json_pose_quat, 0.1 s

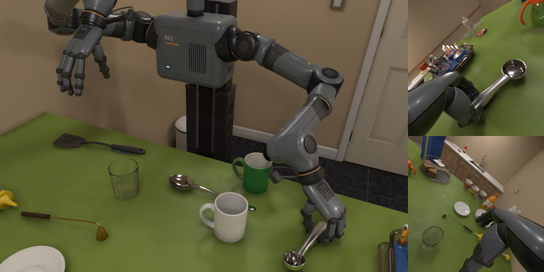R 576 -39 309, 0 0 -100, 100 0 0, 96, tips 17 -13 122, 29 106 124, 6 107 125, -18 107 121. L 547 575 17, 0 -1 -100, -38 -92 1, 19, tips 18 -27 123, 25 -62 125, 6 -64 124, -14 -62 121. Camera 1158 544 628, -78 -35 -53, -42 91 2
{"right": {"position": [0.576, -0.039, 0.309], "rotation": [0.000, -0.707, -0.707, 0.000], "gripper": 0.096, "thumb": [0.017, -0.013, 0.122], "index": [0.029, 0.106, 0.124], "middle": [0.006, 0.107, 0.125], "ring": [-0.018, 0.107, 0.121]}, "left": {"position": [0.547, 0.575, 0.017], "rotation": [0.006, 0.981, -0.195, -0.001], "gripper": 0.019, "thumb": [0.018, -0.027, 0.123], "index": [0.025, -0.062, 0.125], "middle": [0.006, -0.064, 0.124], "ring": [-0.014, -0.062, 0.121]}}

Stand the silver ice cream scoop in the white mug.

{"left": {"position": [0.546, 0.575, 0.035], "rotation": [0.006, 0.981, -0.195, 0.001], "gripper": 0.004, "thumb": [0.020, -0.060, 0.111], "index": [0.023, -0.043, 0.118], "middle": [0.006, -0.056, 0.121], "ring": [-0.014, -0.056, 0.119]}}
